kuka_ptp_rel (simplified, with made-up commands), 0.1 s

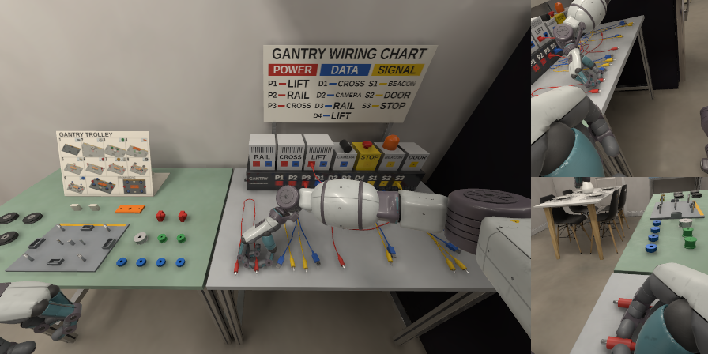R joints 95 34 -99 96 126 -59 -35, 512 31 -1, -60 0 -80, 1 100 0, 0, tips 25 43 133, 27 69 135, 9 54 81. L joints 88 115 -86 134 127 -55 -55, 295 413 143, -22 -13 -97, -50 86 0, 11, tips 24 -36 133, 26 -81 135, 8 -54 93. Torso joints 479. Base. Head 0 37. Camera 203 0 606, 80 0 -60, 0 -100 0

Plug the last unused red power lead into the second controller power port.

R: PTP_REL {A1 0.17, A2 0.09, A3 0.12, A4 0.19, A5 0.03, A6 -0.11, A7 0.21}
L: GRIP(11.4)
